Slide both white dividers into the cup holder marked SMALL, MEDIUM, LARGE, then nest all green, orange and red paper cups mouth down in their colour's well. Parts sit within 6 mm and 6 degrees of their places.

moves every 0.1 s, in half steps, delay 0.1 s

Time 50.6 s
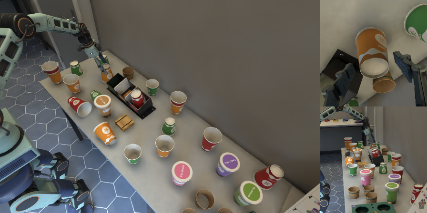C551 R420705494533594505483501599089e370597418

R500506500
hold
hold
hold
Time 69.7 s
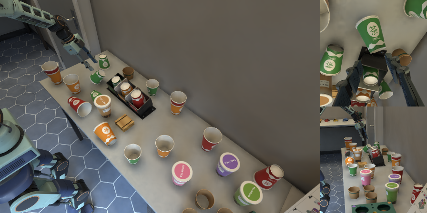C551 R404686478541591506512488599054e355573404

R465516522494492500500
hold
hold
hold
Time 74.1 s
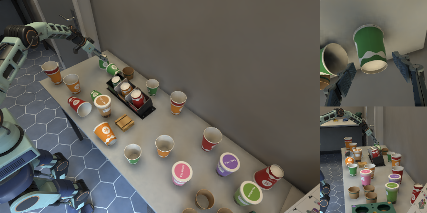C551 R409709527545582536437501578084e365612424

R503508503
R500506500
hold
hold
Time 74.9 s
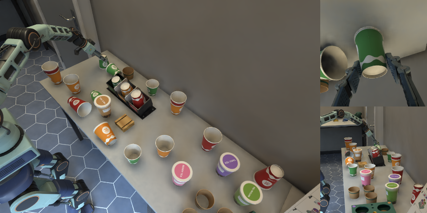C551 R409711527545582536437501578055e365614424

R500488500
R501474499500502500500
R503452494503514500500
R505438489504526501500
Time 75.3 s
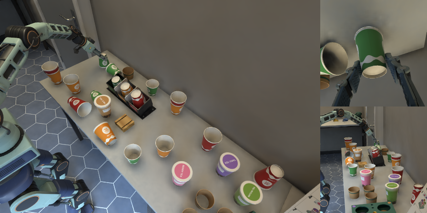C551 R409707527545582535439500579054e365612424

R508432480504534501500
R513438469504536501500
R516444463504536501500
R519450457504538501500e481474491
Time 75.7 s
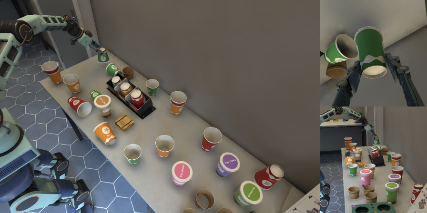C551 R412691521553581525463496593054e361604422

R520456453504538501500
R520458450506536500500
R523462447504536501500
R524466446504538501500
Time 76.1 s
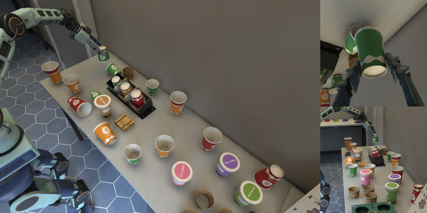C551 R416681509558581513491491599054e358597419

R524470446504536501500
R523472444504536501500
R526474441504538501500
R526478441504538501500
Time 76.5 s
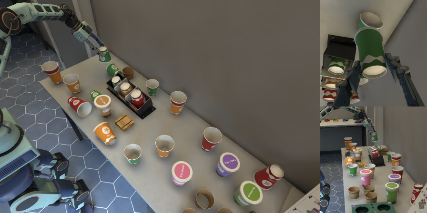C551 R421676499559581502515487598054e358592417

R526482441504536501500
R524482443504536501500
R524486440504538501500
R526490441504536501500
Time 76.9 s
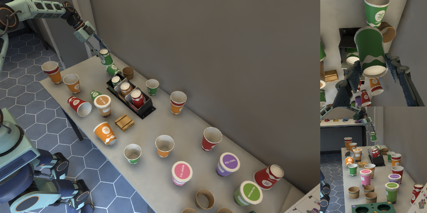C551 R426671486557582489541484590054e360588414

R524492443504536501500
R524494446504536501500
R523496447504538501500
R523498450504538501500
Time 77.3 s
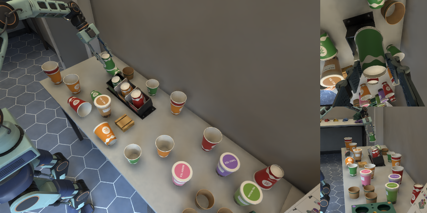C551 R432670472550583476567480571054e363584412

R520504453506536503500
R520508453506536503500
R519512460504536501500
R516516466504536501500
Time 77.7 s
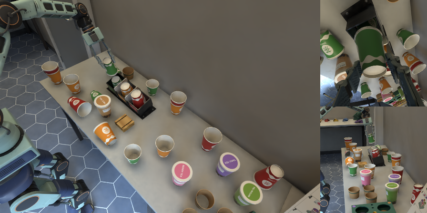C551 R436671462541585467584478550054e367584411

R514522474504536501500
R511524480504532501500
R507528490501522501500
R504524498501512501500
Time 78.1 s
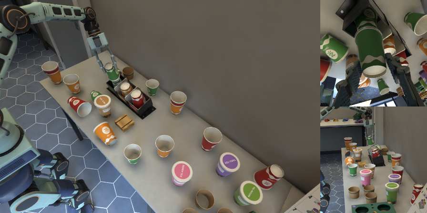C551 R438676457533586461593478529054e371588413

R501514501501506501500
hold
R500500500
hold
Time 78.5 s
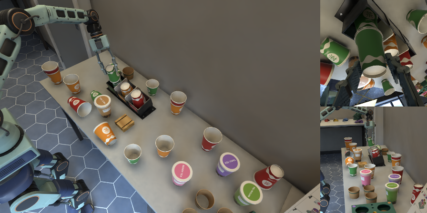C551 R438678458531586460594478525054e373590414

R501504501
R504522504
R510544510500498500500
R514570514
R516584518500498500505e511564527
